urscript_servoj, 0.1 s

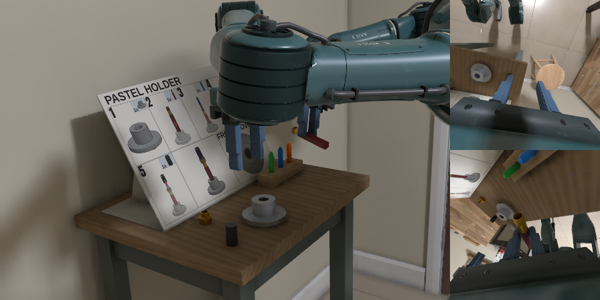R joints 81 61 -90 106 -61 63 63, 418 -165 132, -10 62 -78, -50 -71 -50, 19. L joints 98 55 -89 119 -82 94 -127, 391 209 201, 0 0 -100, 19 98 0, 48. Torso joints 381. Base. Camera 29 966 484, 44 -84 -31, -89 -45 -6
servoj([1.4161, 1.0660, -1.5779, 1.8476, -1.0721, 1.0998, 1.0937]) # right
rq_move(210) # right
servoj([1.7163, 0.9527, -1.5605, 2.0716, -1.4352, 1.6457, -2.2105]) # left
rq_move(144) # left
set_torso([0.381])
set_base([0.000, 0.000, 0.0000])

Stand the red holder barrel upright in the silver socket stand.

servoj([1.3990, 1.0371, -1.5468, 1.8460, -1.0674, 1.0854, 0.9667]) # right
rq_move(228) # right
servoj([1.7166, 0.9521, -1.5602, 2.0707, -1.4356, 1.6451, -2.2109]) # left
